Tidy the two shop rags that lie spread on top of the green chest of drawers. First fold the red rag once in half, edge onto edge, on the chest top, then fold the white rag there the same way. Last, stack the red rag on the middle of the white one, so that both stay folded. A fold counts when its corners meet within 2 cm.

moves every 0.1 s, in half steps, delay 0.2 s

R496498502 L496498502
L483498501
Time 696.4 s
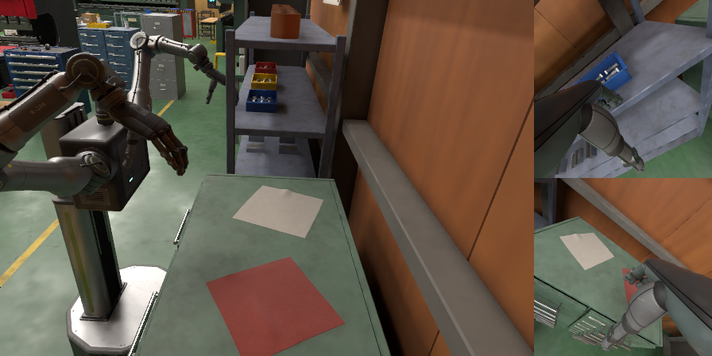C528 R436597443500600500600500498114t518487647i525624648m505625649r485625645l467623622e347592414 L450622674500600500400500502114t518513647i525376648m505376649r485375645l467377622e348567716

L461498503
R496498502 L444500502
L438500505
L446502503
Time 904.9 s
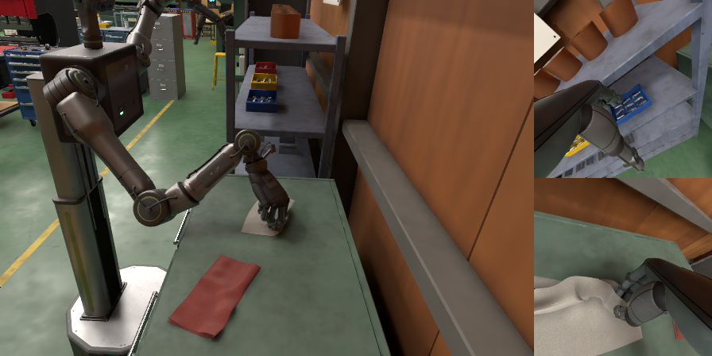C528 R510652468490599510572514432012t518540648i528570649m507569649r488548579l474546571e426642464 L439554675500600500400500502114t518513647i525376648m505375649r485375645l467377622e355524735

Rt500505500i500494500m500495500
Rt500505500i500494500m500495500
Rt500505500i500494499m500495500
Rt500506500i500494499
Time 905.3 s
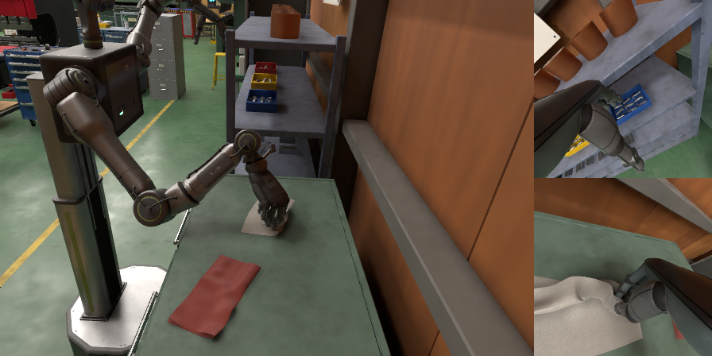C528 R510652468490599510572514432000t518546648i528564650m507562649r488548579l474546571e426642464 L439554675500600500400500502114t518513647i525376648m505375649r485375645l467377622e355524735

Rt500508499m500496499
Rt501509497i498496499m500495497
Rt501515495i497493498m499492496r500500497l501501498
Rt502520493i497491497m499489495r500500496l501501497
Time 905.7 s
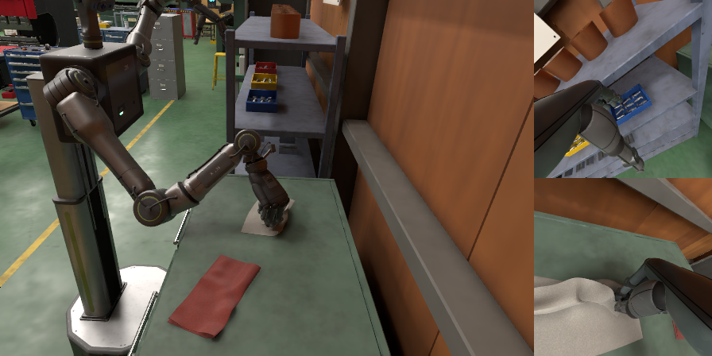C528 R510652468490599510572514432000t518546650i530560650m507561651r488548579l474546571e426642464 L439554675500600500400500502114t518513647i525376648m505375649r485375645l467377622e355524735

hold
Rr500500496l501501497
Rt502520493i497492497l501501497
R496498500r500500497
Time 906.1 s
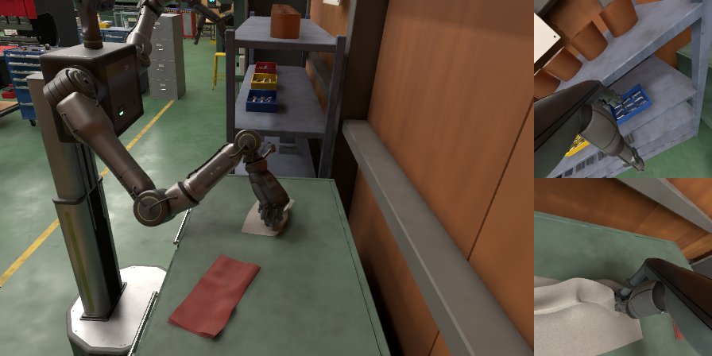C528 R510652468490599510572514432000t518547649i529558649m508559650r488548575l475547568e426642464 L439554675500600500400500502114t518513647i525376648m505375649r485375645l467377622e355524735

Rm499491495r500501497l500500497
Rr500501497
R496500500r500501497l500500497
Rr499501497l500501498
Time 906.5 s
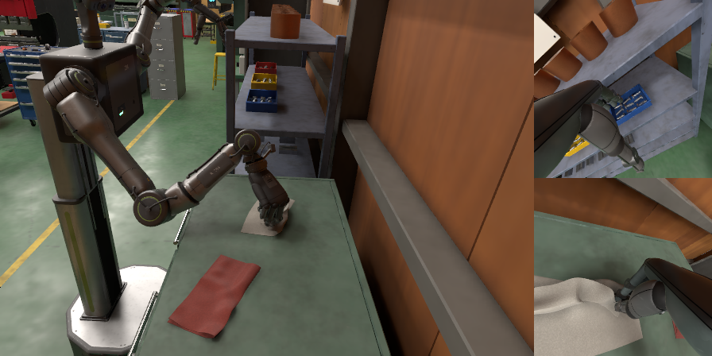C528 R509651468490599510572514432000t518547649i528558649m508559650r489548572l475548564e425642464 L439554675500600500400500502114t518513647i525376648m505375649r485375645l467377622e355524735

hold
R496498500r499501498l500501499
Rr500502499l500501499
Rr500502499
hold
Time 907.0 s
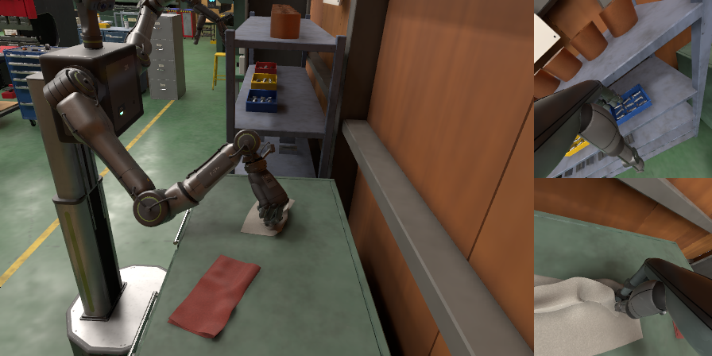C528 R509652468490599510572514432000t518547649i528558649m508559650r488549568l474549561e425642464 L439554675500600500400500502114t518513647i525376648m505375649r485375645l467377622e355524735

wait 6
R496494497498498496500
R492488497495494494500t503527489i496489495m498488493
R489482494491492491500t503529489i496488495m498487493
R486478493490490487500t503529488m498487492
R483476492487488486500
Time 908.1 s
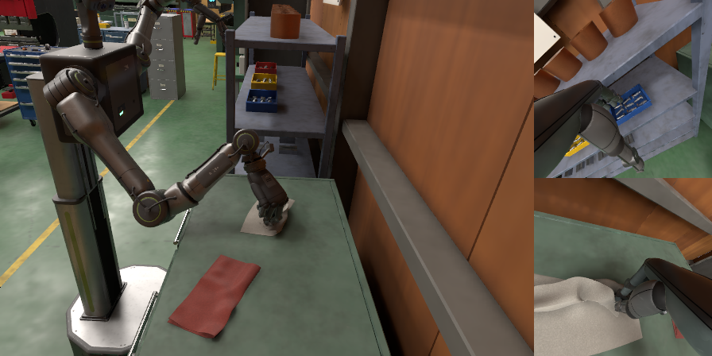C528 R509651468491599509573512433000t518547649i528559649m508559650r488551567l474550560e425643464 L439554675500600500400500502114t518513647i525376648m505375649r485375645l467377622e355524735

R483476492487488486500
R486480493490490487500m496487493
R489484496493492490500
hold
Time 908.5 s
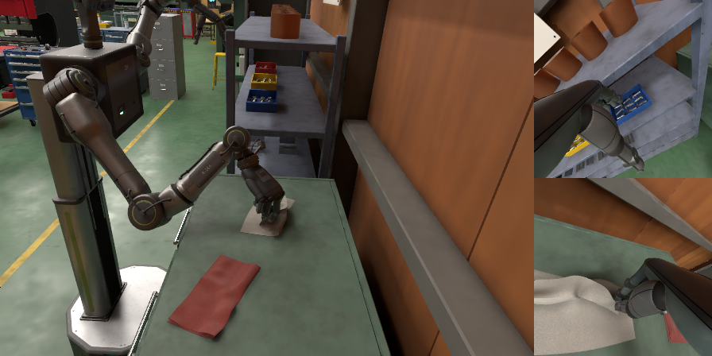C528 R507647467499600501578502437000t518548649i528559649m510559650r488551567l474550560e421645463 L439554675500600500400500502114t518513647i525376648m505375649r485375645l467377622e355524735

hold
hold
R497498499
hold
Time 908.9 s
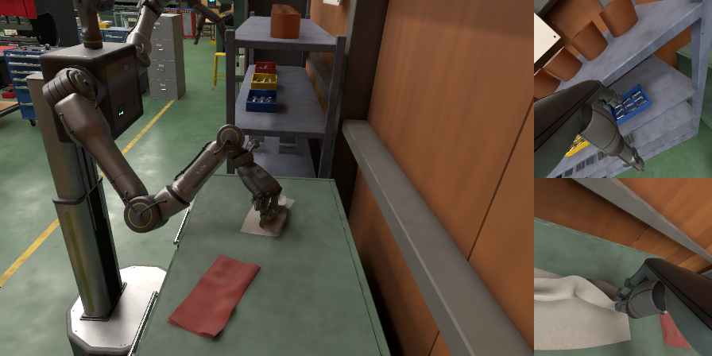C528 R506646466503600498580497440000t518548649i528559649m509559650r488551567l474550560e419646461 L439554675500600500400500502114t518513647i525376648m505375649r485375645l467377622e355523735

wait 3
R489498494495496494500
R478496491491490486500
R465498486486482480500
R458498482484478475500
R456500481482476471500
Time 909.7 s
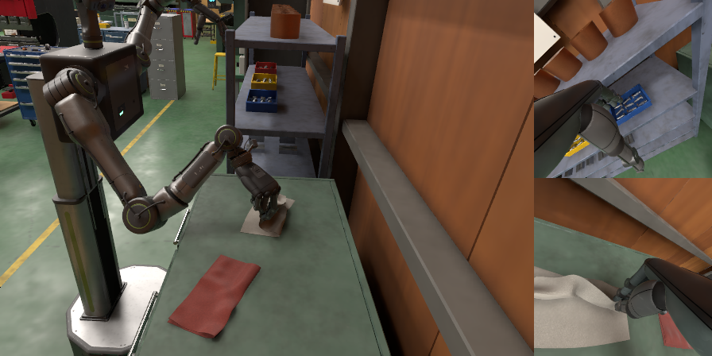C528 R505645466505600496581493442000t518548649i528559649m509559650r488551567l474550560e417647461 L439554675500600500400500502114t518513647i525376648m505375649r485375645l467377622e355523735

R456504481483474468500i496487495
R456508481485474467500
R457510483487474468500
R462510485490478474500
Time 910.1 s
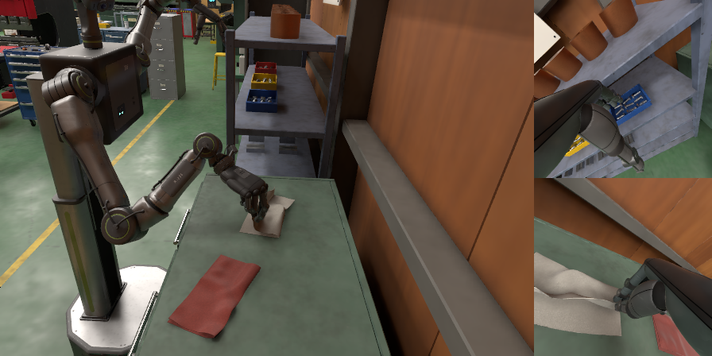C528 R499645463522597488585475454000t517547649i528558649m509559650r488551567l474550560e403653454 L439553675500600500400500502114t518513647i525376648m505375649r485375645l467377622e355524735

R471508489492482479500
hold
R492502497
R497500499501498497500
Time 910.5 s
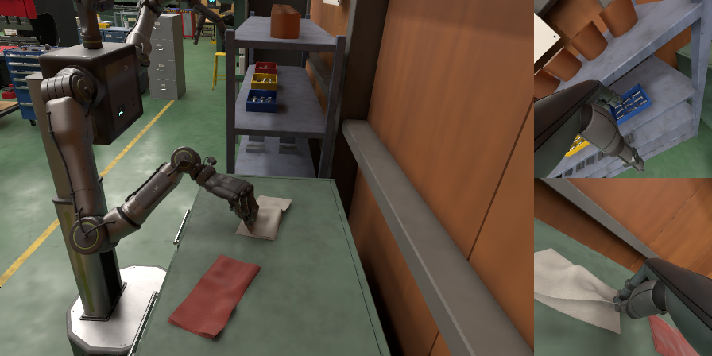C528 R494647460539591485585459468000t517546649i528557649m509558650r488551567l474550560e385656446 L439553675500600500400500502114t518513647i525376648m505375649r485375645l467377622e354523735

hold
hold
hold
hold
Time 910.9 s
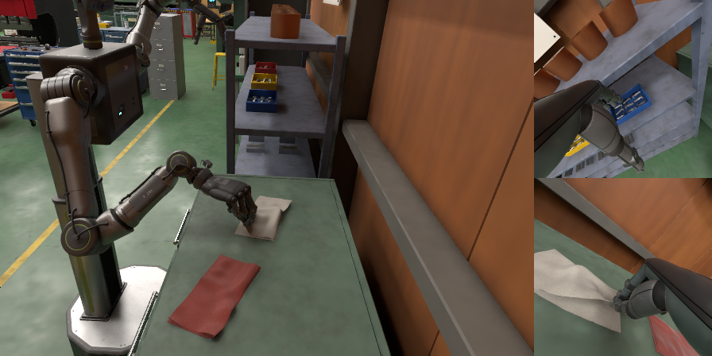C528 R493647460541590485585456470000t517546649i528557648m509558649r488551567l474550560e382656445 L439554675500600500400500502114t518513647i525376648m505375649r485375645l467377622e354523735

R490502498498498496500
R485508496498494492500
R476514496496490486500
R472516493497488484500
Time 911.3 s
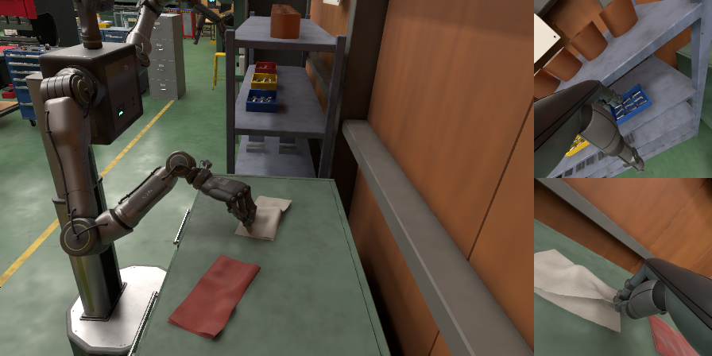C528 R493647460542590485585456471000t517546649i528557648m509558649r488551567l474550560e381656445 L439554675500600500400500502114t518513647i525376648m505375649r485375645l467377622e354523735

R473514495497488484500
R480512496499490487500
R488506499498494492500
hold
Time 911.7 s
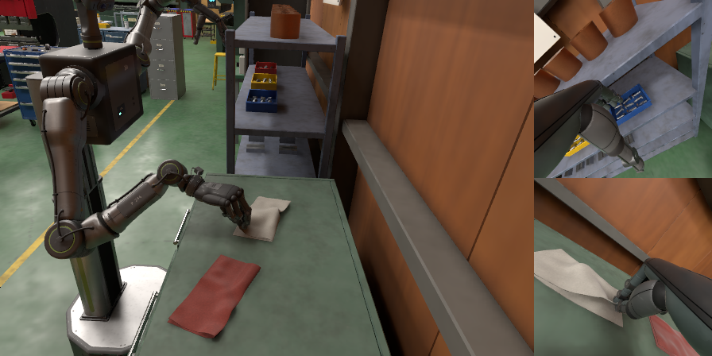C528 R490649459549586486583449477000t517546649i527556648m509558649r488551567l474550560e371657442 L439554675500600500400500502114t518513647i525376648m505375649r485375645l467377622e355524735

hold
hold
hold
hold
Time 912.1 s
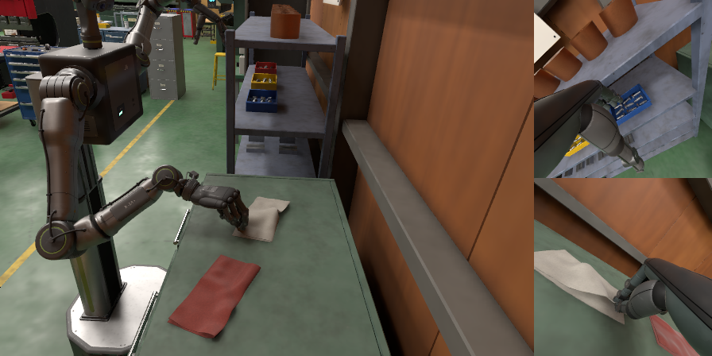C528 R489650459553584487581446479000t517546649i527556648m509558649r488551567l474550560e367658442 L439554675500600500400500502114t518513647i525376648m505375649r485375645l467377622e354523735

Rt504527489i498492496m497490494l500500501
R497500499t502513494i500502499m498500497r500499502l501499502
Rt502497498i500511501m499512499r500498508l501498505
Rt501491499i501518502m501515500r500498506l501497508
Rt501489500i500515500m501513501r500499504
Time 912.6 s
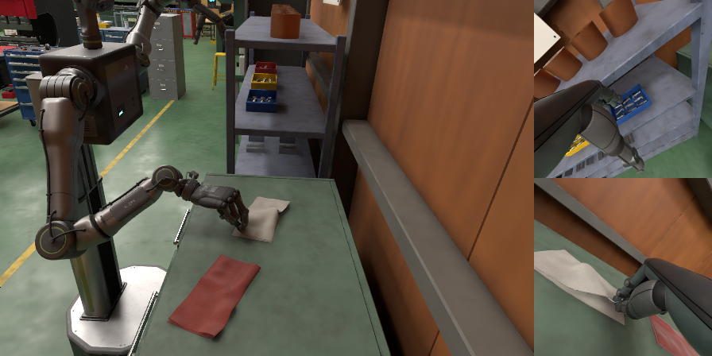C528 R489650459553584487581446479000t517547649i529558649m507559649r488551567l474550561e367658442 L439554675500600500400500502114t518513647i525376648m505375649r485375645l467377622e355523735

Rt500493501i500507500m500506501r500500502l500499505
Rr500500502
Ri500499500m500499500r500500502
Ri500499500r500500502
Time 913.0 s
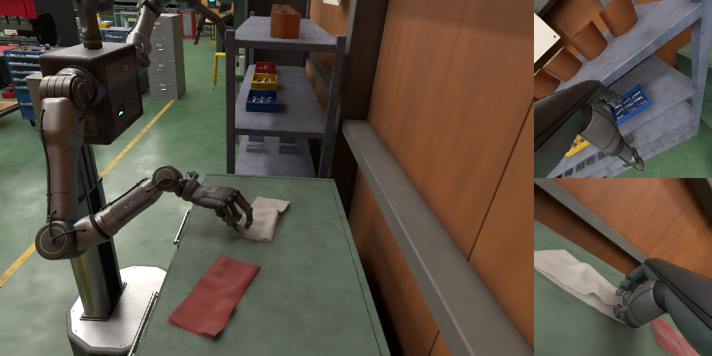C528 R489650459553584487581446479019t518538648i529575649m508575649r488549574l474546569e367658442 L439554675500600500400500502114t518513647i525376648m505375649r485375645l467377622e354523735

Rr500500502
R494496501r500500502
R487492501r500499502
R479482503501500502500
R474468506502500504500
R481454502503500512500
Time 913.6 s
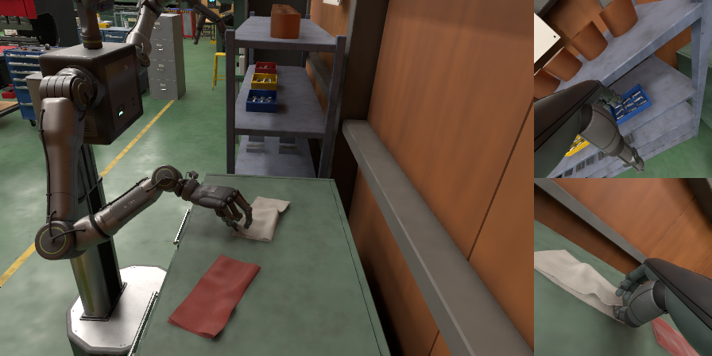C528 R488650459553584487581446479019t518537648i528574649m508574649r488548578l474546571e367658441 L439554675500600500400500502114t518513647i525376648m505375649r485375645l467377622e354523735

R496438500506500522500
R510436493506496531500
R517444490505488535500
R520460486503480534500
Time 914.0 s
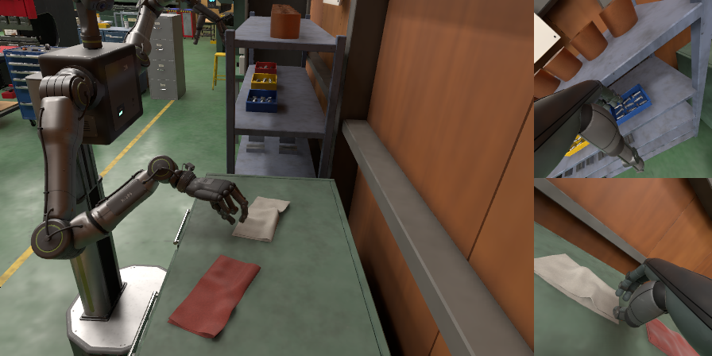C528 R485644460548587488584450478019t518537648i528574649m508574649r488548579l474546571e370652436 L438554675500600500400500502114t518513647i525376648m505375649r485375645l467377622e354523735

R521470484502474532500
R520476482503472530500
R522478481502470528500
R523480483503472525500
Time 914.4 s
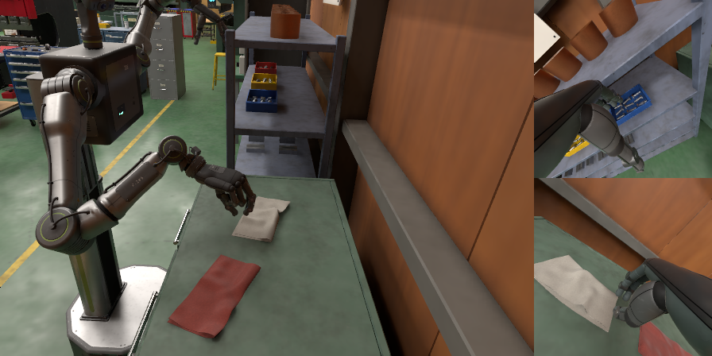C528 R488637458531595494594468486019t518537648i528574649m508574649r488548579l474546571e382636425 L439554675500600500400500502114t518513647i525376648m505375649r485375645l467377622e354523735

R524482484504474522500
R520486486502478519500
R515488489501482517500
R511490490501486513500
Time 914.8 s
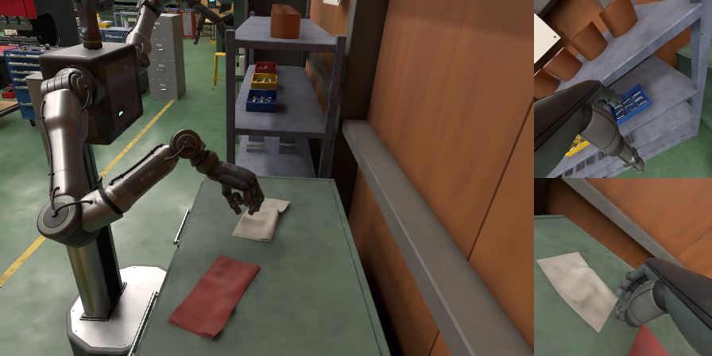C528 R491634455516599499599484501019t518537648i528574649m508574649r488548579l474546571e389626421 L439553674500600500400500502114t518513647i525376648m505375649r485375645l467377622e355523735

R506492495502490508500
R503496496500494504500
hold
hold
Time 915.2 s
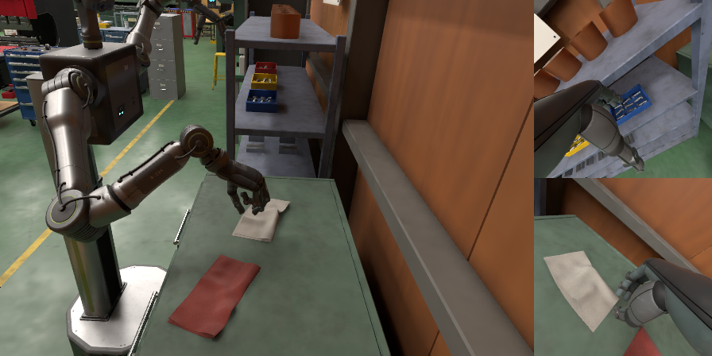C528 R494633454508600501599492511019t518537648i528574649m508574649r488548579l474546571e394622421 L439554674500600500400500502114t518513647i525376648m505375649r485375645l467377622e354523735

hold
R496498491500492500500t500499500i500501500m500502500
R493500481500484500500t500495500i500505500m500505500
R490500465500474500500t500492500i500508500m500508500
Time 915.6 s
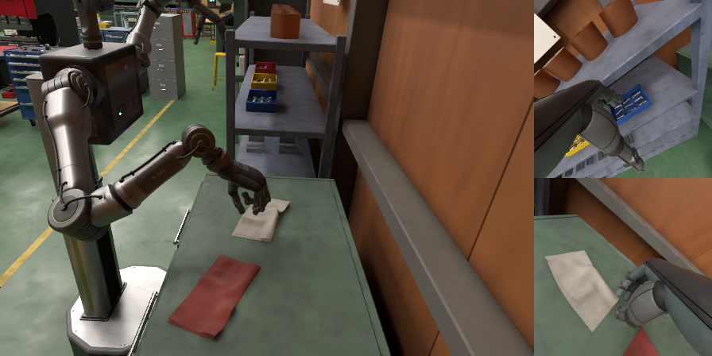C528 R494633454507600501599493512019t518537648i528574649m508574649r488548579l474546571e395622421 L439554674500600500400500502114t518513647i525376648m505375649r485375645l467377622e354523735

R488502455500468500500t500490500i500510500m500510500
R485502445499462503500t500489500i500511500m500511500
R485502441499458503500t500489500i500510500m500510500
R485502439499454503500m500507500
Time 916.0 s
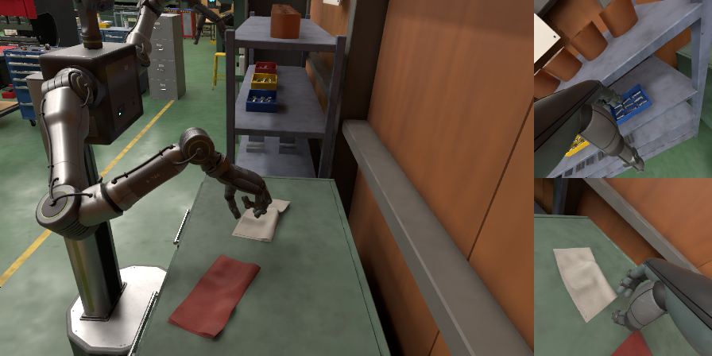C528 R493634448506600501596494527038t518528648i528584649m508584649r488548579l474546571e392618417 L439554674500600500400500502114t518513647i525376648m505375649r485375645l467377622e355523735

R485502439498454501500
R485502439498454501500t500499500
R485500439498454501500
R486502442499454503500
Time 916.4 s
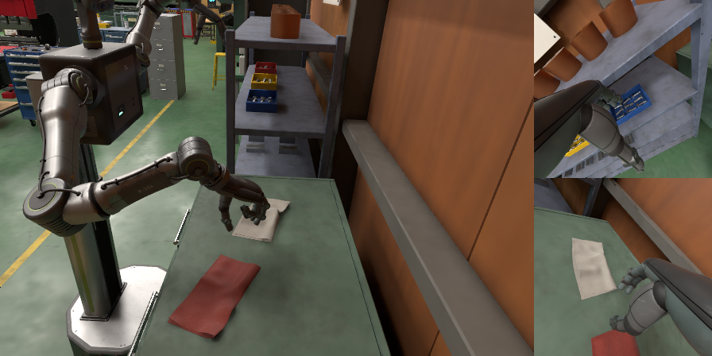C528 R490634438504600502586496551055t518519648i528592649m508592649r488548579l474546571e389612413 L439554674500600500400500502114t518513647i525376648m505375649r485375645l467377622e355523735

R486502447499454503500
R489504452499452503500
R489508452496454502500
R487516449496456502500
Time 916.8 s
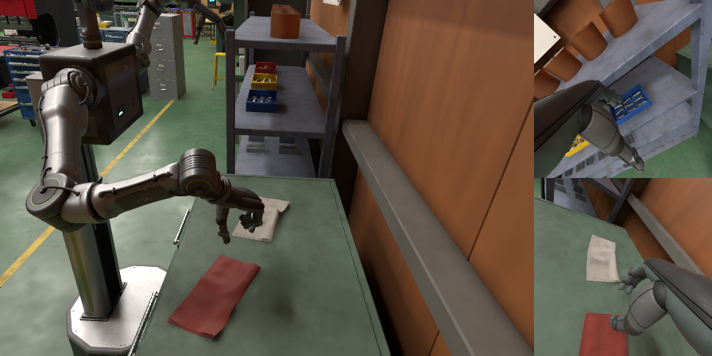C528 R488635428502600502569497572055t518519648i528592649m508592649r488548579l474546571e392608413 L439553674500600500400500502114t518513647i525376648m505375649r485375645l467377622e354523735

R486526442496462502500
R487528449498468501500
R490526460498474501500
R493518477498480501500
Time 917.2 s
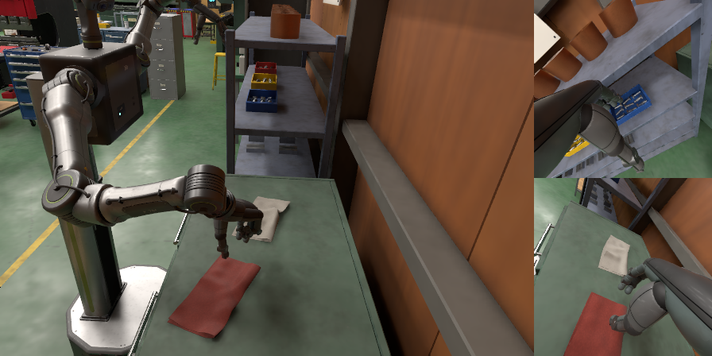C528 R486639419501600502549498587055t518519648i528592649m508592649r488548579l474546571e399607416 L439553674500600500400500502114t518513647i525376648m505375649r485375645l467377622e355523735

R496512486
R497504495498494501500
hold
hold
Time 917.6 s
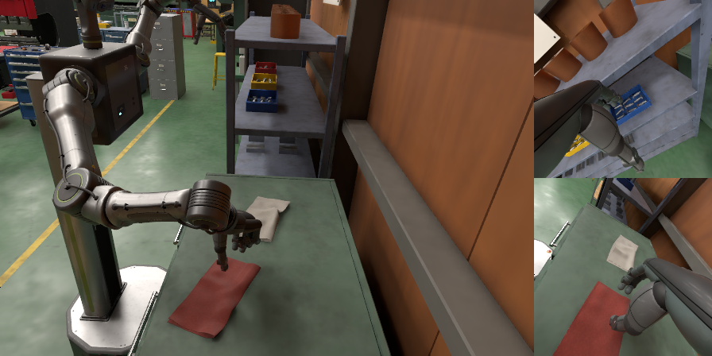C528 R486642414501600502539498592055t518519648i528592649m508592649r488548579l474546571e404606418 L439553674500600500400500502114t518513647i525376648m505375649r485375645l467377622e355524735

hold
hold
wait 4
R495512503498500501500
R491528504
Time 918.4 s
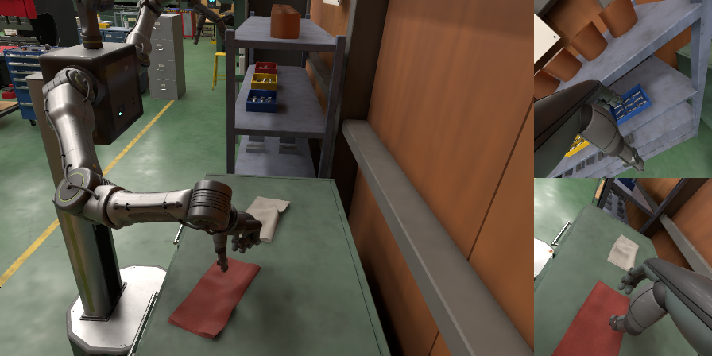C528 R486642414501600501539499592055t518519648i528592649m508592649r488548579l474546571e404606418 L439553674500600500400500502114t518513647i525376648m505375649r485375645l467377622e355523735

R491542504
R492546502
R496538500
R498526501
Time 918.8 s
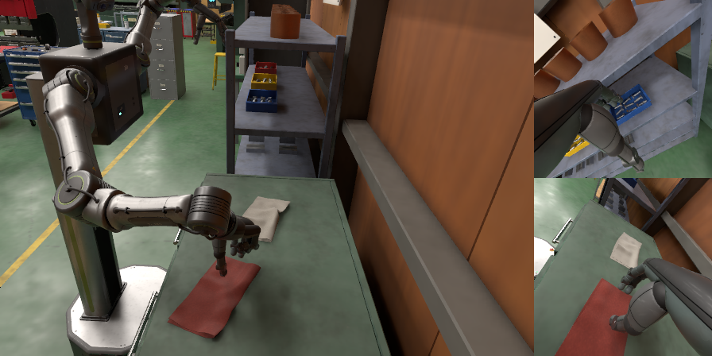C528 R485647415500600500538500592055t518519648i528592649m508592649r488548579l474546571e403608418 L439553674500600500400500502114t518513647i525376648m505375649r485375645l467377622e354523735

hold
hold
R496498502
R496498502
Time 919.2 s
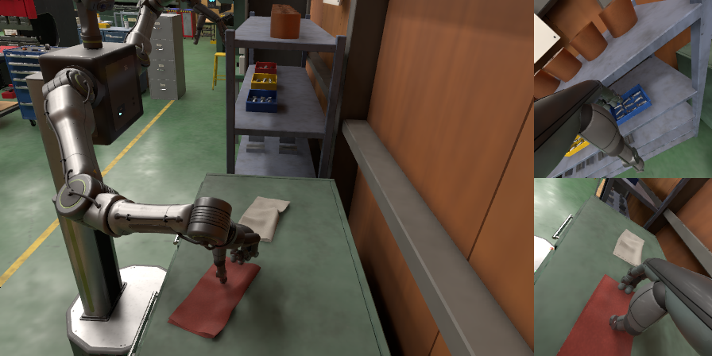C528 R485652414500600501539499592055t518519648i528592649m508592649r488548579l474546571e403611419 L439553674500600500400500502114t518513647i525376648m505375649r485375645l467377622e354523735

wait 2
R496502502
R496506502
R496512502
R498514501
R498516501
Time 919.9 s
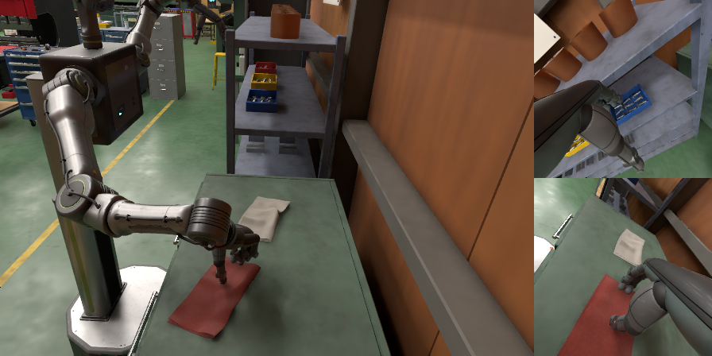C528 R485652415500600500539500592055t518519648i528592649m508592649r488548579l474546571e403611419 L439553674500600500400500502114t518513647i525376648m505375649r485375645l467377622e355523735

R498518501
hold
Ri500501500
hold
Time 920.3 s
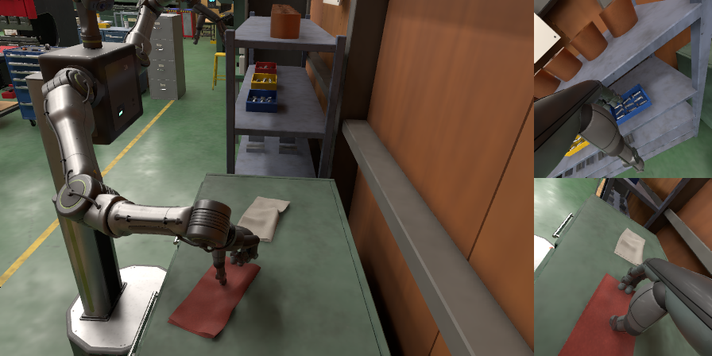C528 R485653415501600500538499592056t518518648i528591649m508592649r488548579l474546571e403612420 L438553675500600500400500502114t518513647i525376648m505375649r485375645l467377622e355523735

R497518499m500501501
Rt500502500i500502500
hold
Rt500503500i500499501m500499501
R497516499t500506500i500496501m500496501
Ri500496500
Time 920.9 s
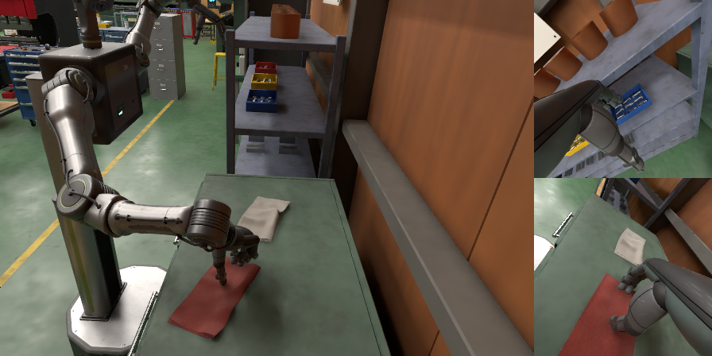C528 R485653415501600500538500592056t518518648i528591649m508592649r488548579l474546571e403612420 L438554675500600500400500502114t518513647i525376648m505375649r485375645l467377622e355523735

R496516497498500501500i500494500m500495500
R496516497t500505500i500494500m500495500
Ri500495500m500495500
Rt500505500i500495500m500495500
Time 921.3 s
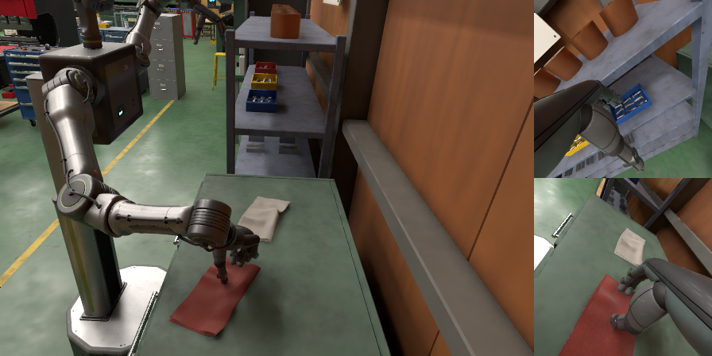C528 R485653415501600500538499592047t517522648i528587649m508587649r488548579l474546571e403612420 L439554675500600500400500502114t518513647i525376648m505375649r485375645l467377622e355523735

Rt501505500i500495500m500495500
Rt501505500i500495500m500495500
Rt501506500i500495500m500495500
Rt501506500i500496500m500496500
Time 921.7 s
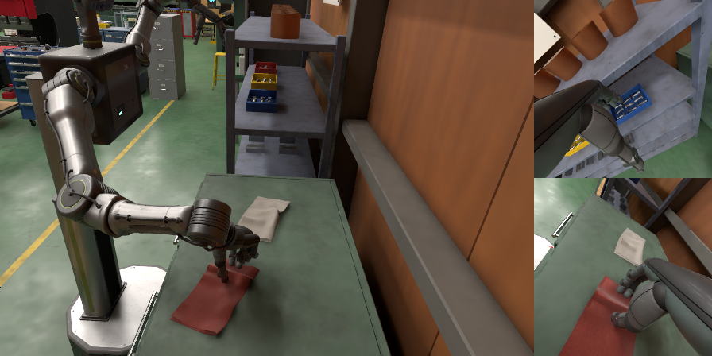C528 R485653415501600500538500592037t517526648i528581649m508581649r488548579l474546571e403612420 L438554675500600500400500502114t518513647i525376648m505375649r485375645l467377622e354523735

Rt500506499i500496500m500496500
Rt500506499i500496500m500496500
Rt500506500m500496501
R496516497i500497501m500496501
